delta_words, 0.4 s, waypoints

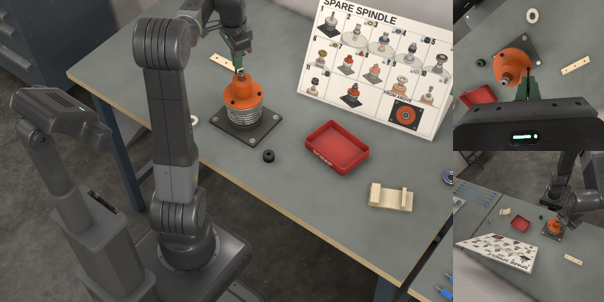R -69 1156 1224, -1 100 0, -40 0 91, 4. Base. Camera 1349, -7 78 62, 100 9 0

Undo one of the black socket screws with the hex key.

R left 4 away 3 ccw 55 close 4 B500500500
